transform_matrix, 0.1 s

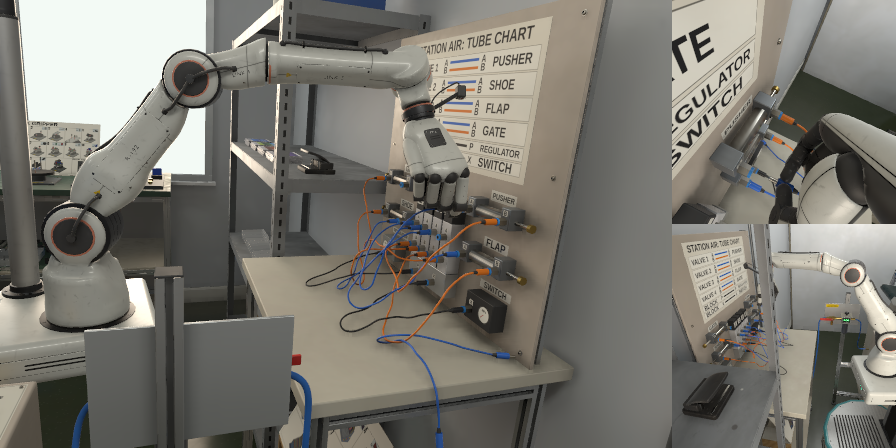R 719 -260 1118, 29 24 -93, -14 -95 -29, 0, tips 24 54 153, 26 79 156, 10 64 89, -15 61 79, -31 60 72. Base. Camera 74 -988 1311, 46 85 -24, 88 -46 8
matrix: 0.947 -0.142 0.288 0.719 -0.215 -0.946 0.242 -0.260 0.238 -0.291 -0.926 1.118; gripper: 0.000; thumb: 0.024 0.054 0.153; index: 0.026 0.079 0.156; middle: 0.010 0.064 0.089; ring: -0.015 0.061 0.079; little: -0.031 0.060 0.072
base: 0.000 0.000 0.000

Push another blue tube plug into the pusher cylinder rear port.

matrix: 0.947 -0.142 0.288 0.720 -0.215 -0.946 0.242 -0.260 0.238 -0.291 -0.927 1.118; thumb: 0.028 0.069 0.146; index: 0.029 0.066 0.148; ring: -0.015 0.062 0.079; little: -0.031 0.059 0.073
